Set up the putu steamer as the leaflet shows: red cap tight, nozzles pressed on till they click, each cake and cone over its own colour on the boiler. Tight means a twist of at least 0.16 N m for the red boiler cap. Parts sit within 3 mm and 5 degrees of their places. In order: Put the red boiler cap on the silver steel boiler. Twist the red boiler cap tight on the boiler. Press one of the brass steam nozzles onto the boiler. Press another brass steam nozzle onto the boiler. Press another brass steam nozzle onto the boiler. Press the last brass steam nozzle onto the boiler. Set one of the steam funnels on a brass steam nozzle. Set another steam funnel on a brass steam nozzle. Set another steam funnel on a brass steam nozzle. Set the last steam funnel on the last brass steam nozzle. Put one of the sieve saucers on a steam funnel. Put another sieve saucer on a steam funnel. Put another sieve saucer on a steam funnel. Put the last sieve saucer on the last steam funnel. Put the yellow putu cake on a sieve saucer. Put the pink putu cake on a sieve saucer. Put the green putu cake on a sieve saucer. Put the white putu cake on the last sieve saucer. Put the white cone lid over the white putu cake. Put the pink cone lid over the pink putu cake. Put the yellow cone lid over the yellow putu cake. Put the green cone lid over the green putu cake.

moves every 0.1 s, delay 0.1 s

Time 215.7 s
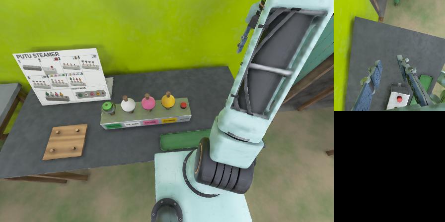C559 R591604393504600504553501415040e546511316 E496560

R509514490498515502500
R502510496499507501500
hold
hold
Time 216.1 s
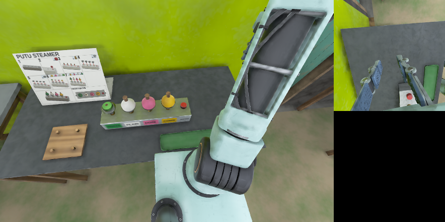C559 R595609387500600501530501405040e549512317 E496560

hold
E498500
E486501
E461503
E429505
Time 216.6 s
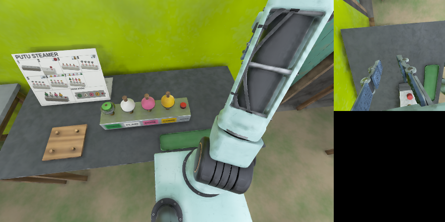C559 R591609390500600501533501406040e546512319 E494560

E398507
E372509
E354511
E345512
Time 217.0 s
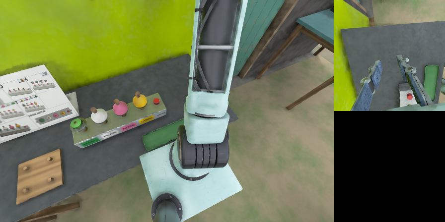C561 R517608414500600501570501429040e507512331 E469562

E346511
E358510
E380509
E409507
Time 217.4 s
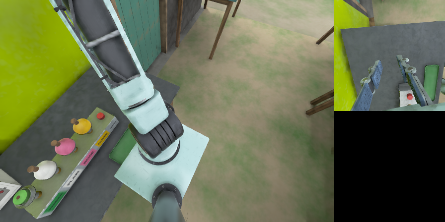C564 R418608395499600500598501479040e455511320 E436564

E444504
hold
hold
hold
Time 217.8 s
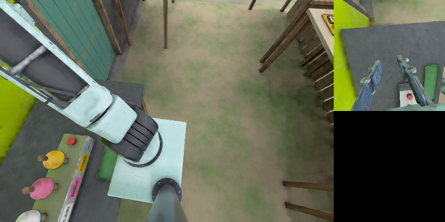C565 R373607362499600500599501510040e431511302 E417566

hold
hold
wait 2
B494500500
B481499500
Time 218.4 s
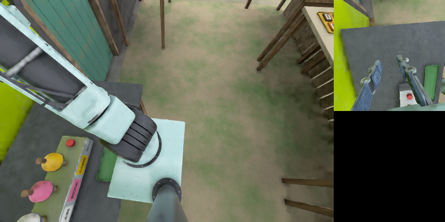C565 R372608361499600500599501511040e432511301 E417566

B466498500
B454497500
B445497500
B441497500
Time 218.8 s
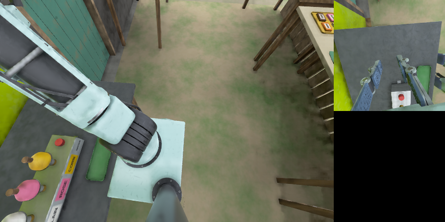C565 R372608361500600500599500511040e431511301 E417566

B443497500
B450497500
B461497500
B474498500
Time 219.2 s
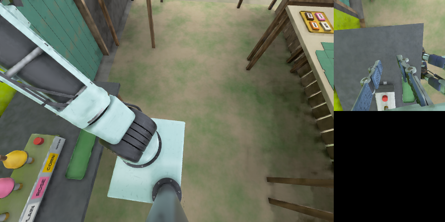C565 R372607361499600500599501511040e431511301 E417566

B488499500
hold
B502498500
B501495500
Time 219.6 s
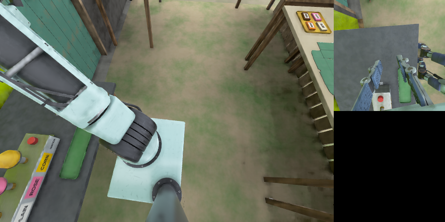C565 R372608361499600500599501511040e431511302 E417566

B500493500
B499491500
B499489500
B500487500
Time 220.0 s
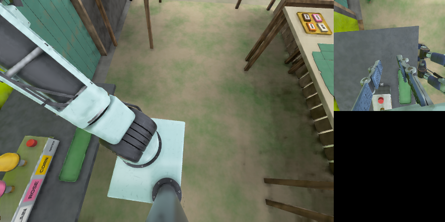C565 R372607361499600500599501511040e431511301 E417566

B500485501
B500483501
B500481500
B500479500
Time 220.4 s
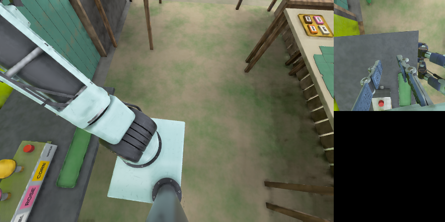C565 R372607361499600500599501511040e431511301 E417566

B500477500
B500476500
B500475500
B500473501
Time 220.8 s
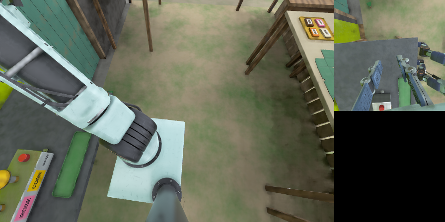C565 R372607361499600500599501511040e431511300 E417566

B500471501
B500469500
B500468500
B500467500
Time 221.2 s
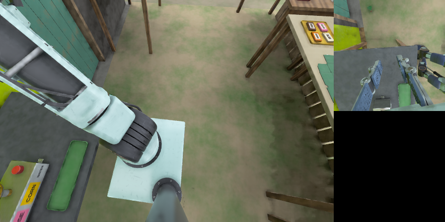C565 R372607361499600500599501511040e431511301 E417566

B500466501
B500465501
B500463500
B500462500
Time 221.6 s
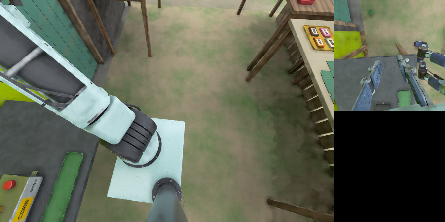C565 R372607361499600500599501511040e431511302 E417566

B500462500
B500462501
B500461501
B500460500
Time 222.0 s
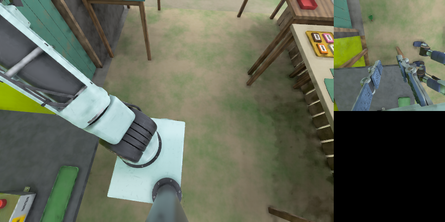C565 R372607361499600500599501511040e431511301 E417566

B500460500
B500459501
B500459501
B500458500
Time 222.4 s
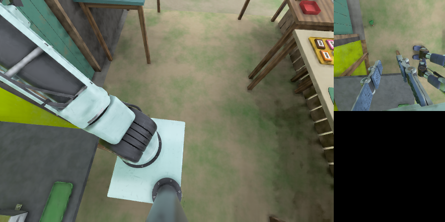C565 R372607361499600500599501511040e431511302 E417566

B500459500
B500460500
B501459501
B501460501
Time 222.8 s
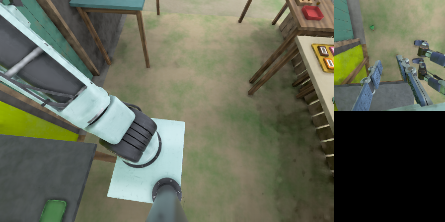C565 R372607361499600500599501511040e431511301 E417566

B500460501
B500461500
B500462500
B500462500
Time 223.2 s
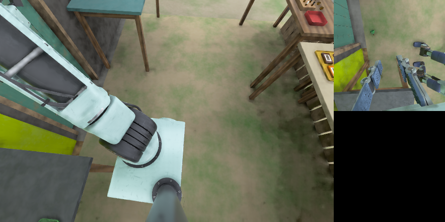C565 R372607361499600500599501511040e431511301 E417566

B500463501
B500464501
B500465500
B500466500
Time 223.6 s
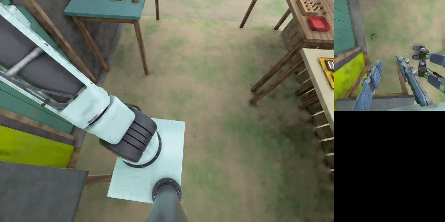C565 R372607361499600500599501511040e431511301 E417566

B500467500
B500468501
B500470501
B500472500
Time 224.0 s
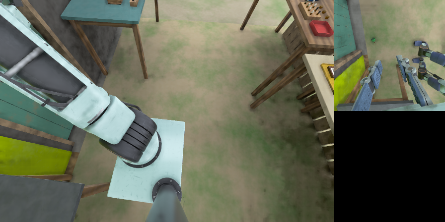C565 R372607361499600500599501511040e431511301 E417566

B500473500
B500475500
B500477500
B500479500
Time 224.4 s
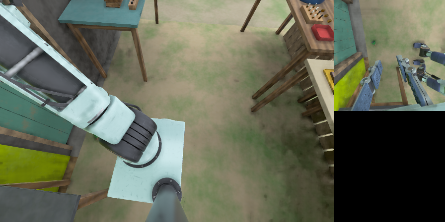C565 R372607361499600500599501511040e431511301 E417566

B500480501
B500481501
B500484500
B500486500
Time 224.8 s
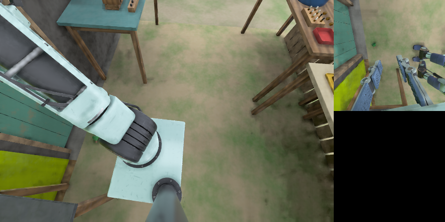C565 R372607361499600500599501511040e431511301 E417566

B500488500
B500489500
B500492500
B500494500
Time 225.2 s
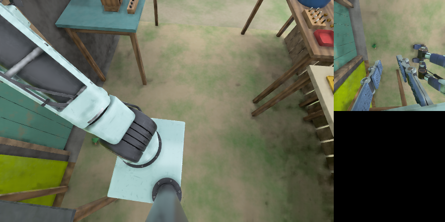C565 R372607361499600500599501511040e431511301 E417566

B500496500
hold
B504499500
B512497500
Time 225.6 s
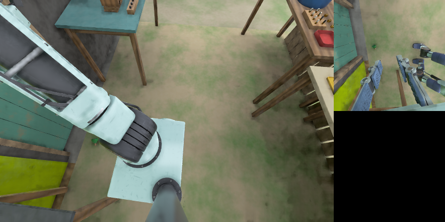C565 R372607361499600500599501511040e431511301 E417566

B523493500
B534489500
B544487500
B552485500
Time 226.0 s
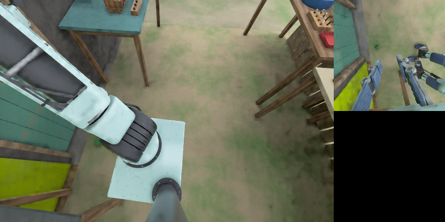C565 R372607361499600500599501511040e431511301 E417566

B557483499
B561482499
B563482500
B564481500
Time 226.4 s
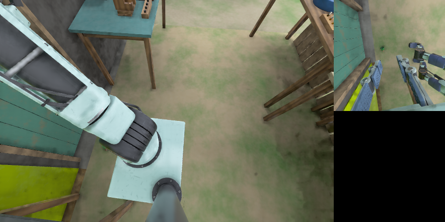C565 R372607361499600500599501511040e434511300 E417566

B562482500
B557483500
B551485500
B543487499
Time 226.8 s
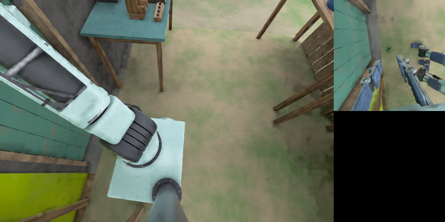C565 R372608361499600500599501511040e431511301 E417566

B535490499
B525493500
B513496500
hold
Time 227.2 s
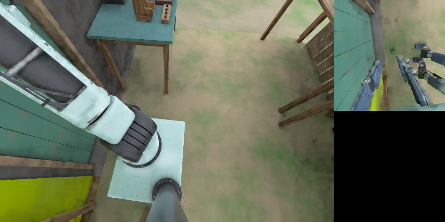C565 R372608361500600500599500511040e431511301 E417566

hold
hold
hold
hold
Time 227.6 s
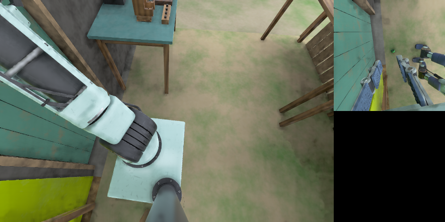C565 R372607361499600500599501511040e431511301 E417566

hold
E501500
E513499
E536498
E568495
E600493
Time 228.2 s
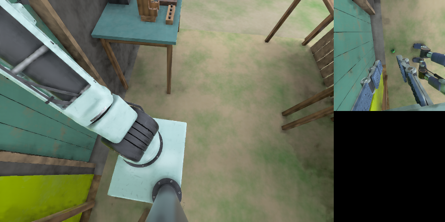C565 R383607371499600500600501503040e437511307 E422566

E627491
E645489
E654489
E653489
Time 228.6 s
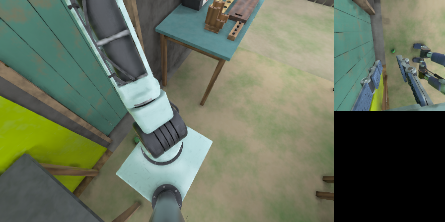C563 R453608409499600500591501458040e473512328 E448564

E642490
E621491
E592493
E558496
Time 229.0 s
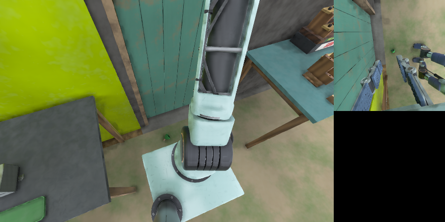C560 R572608400500600501544501410040e536512324 E487561

hold
hold
hold
hold
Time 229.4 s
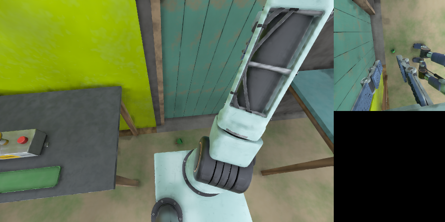C559 R595609388500600501531501405040e548512318 E495560

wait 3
R500501500
R500504500e500504500
R500508500e500508500
R500511500e500512500
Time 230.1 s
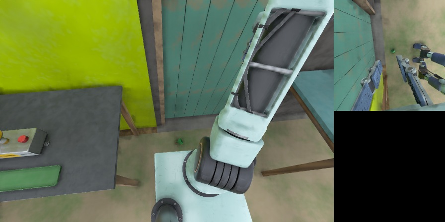C559 R595609388500600501531501405040e548512318 E495560

R500513500e500514500
R500516500e500517500
R500520500e500519500
R500523500e500521500
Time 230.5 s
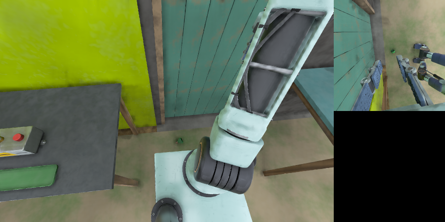C559 R595609388500600501531501405040e548512318 E495560

R500525500e500522501
R500525500e500522501
R500523500e500521500
R500521500e500521500
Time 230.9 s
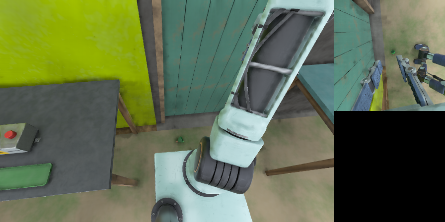C559 R595610388500600501531501405040e549513318 E495560

R500521500e500521500
R500520500e500521500
R500520500e500520499
R500521500e500520500
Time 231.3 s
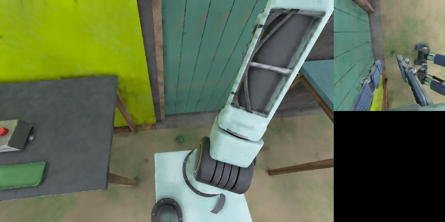C559 R595610388500600501531501405040e549513318 E495560

R500520500e500520500
R500521500e500521500
R500520500e500521500
R500520500e500520500
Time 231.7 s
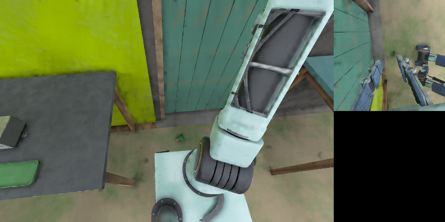C559 R595610388500600501531501405040e549513318 E495560

R500519500e500520500
R500520500e500520500
R500519500e500520500
R500520500e500520500
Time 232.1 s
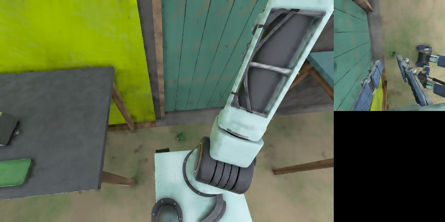C559 R595610388500600501531501405040e549513318 E495560

R500520500e500520500
R500520500e500520500
R500521500e500520500
R500521500e500520500
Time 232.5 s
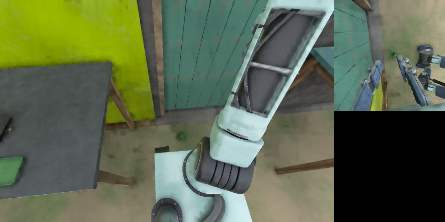C559 R595610388500600501531501405040e549513318 E495560

R500521500e500520500
R500520500e500520500
R500519500e500520499
R500520500e500521500
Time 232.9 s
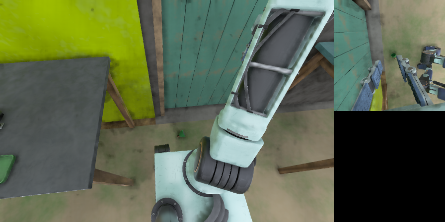C559 R595611388500600501531501405040e549513318 E495560

R500520500e500520500
R500519500e500519500
R500520500e500520500
R500520500e500520500
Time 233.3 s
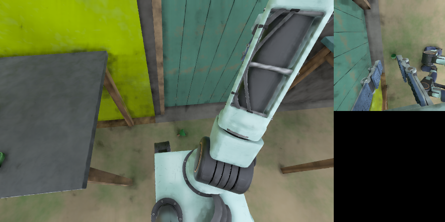C559 R595610388500600501531501405040e549512318 E495560

R500521500e500521500
R500520500e500520500
R500519500e500519500
R500518500e500519500
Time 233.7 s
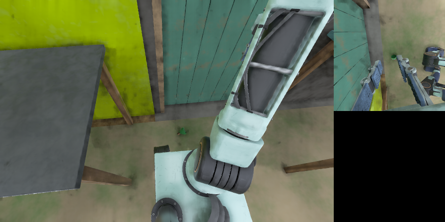C559 R595611388500600501531501405040e549513318 E495560

R500519500e500520500
R500520500e500520500
R500520500e500520500
R500520500e500520500
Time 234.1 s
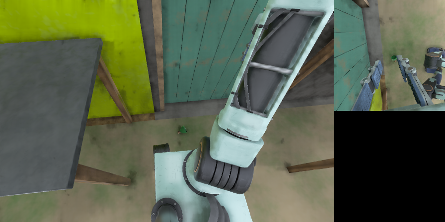C559 R595610388500600501531501405040e549513318 E495560

R500520500e500520500
R500518500e500519499
R500515500e499519499
R500511500e499516498
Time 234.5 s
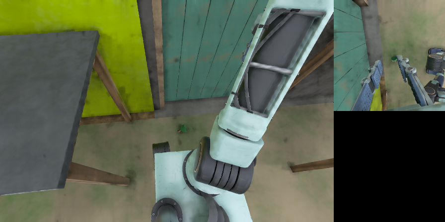C559 R595610388500600501531501405040e549512318 E495560

R500509500e500511499
R500505500e500506500
R500503500
hold
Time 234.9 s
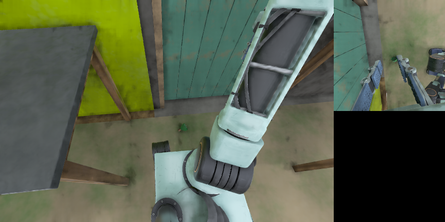C559 R595608388500600501531501405040e548512318 E495560

hold
R499502500
R494510499
R487520497
R478535494500500499500
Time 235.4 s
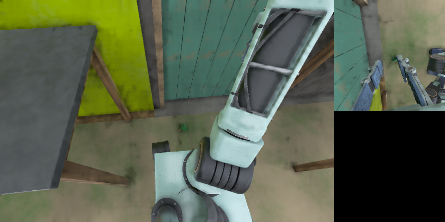C559 R593611387500600501531501405040e547512318 E495560

R470546491501500498500
R466552489501499496500
R465553488502499495500
R465554490502499495500
